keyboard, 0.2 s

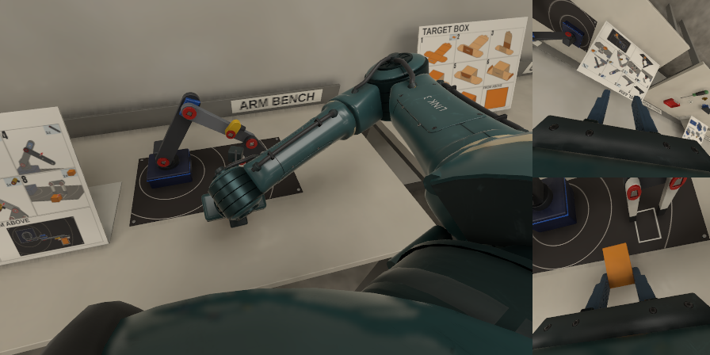R -74 460 322, -14 87 48, 96 1 27, 39. L -446 56 91, -26 82 51, -81 10 -58, 39. Base. Head -32 48. Camera 520, 0 74 67, 100 0 0

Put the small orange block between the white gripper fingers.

R> d34 f5 w20 e1 x10
